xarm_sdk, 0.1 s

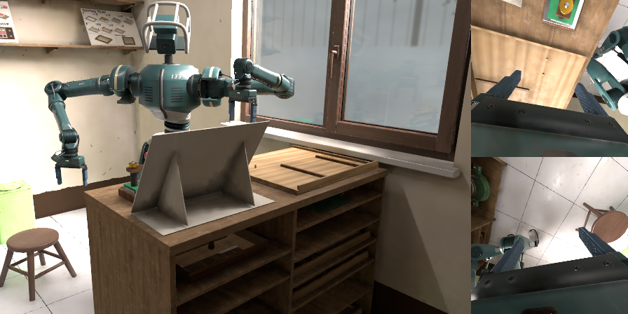R 281 -380 684, 0 0 -100, 0 -100 0, 110. L 305 380 999, 0 0 -100, -63 -78 0, 108. Base. Camera 1866 557 1244, -96 -12 -25, -13 99 2
right.set_servo_cartesian([281.0, -380.5, 683.5, -180.0, 0.0, 0.0])
right.set_gripper_position(850)
left.set_servo_cartesian([305.3, 380.3, 999.3, -179.8, -0.2, -38.8])
left.set_gripper_position(831)
base.move(0.0, 0.0, 0.0)

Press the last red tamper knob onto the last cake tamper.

right.set_servo_cartesian([281.1, -380.4, 683.5, -180.0, 0.0, 0.0])
left.set_servo_cartesian([293.3, 391.3, 1001.2, -179.9, 0.0, -38.8])
base.move(0.1, -0.1, 0.0)
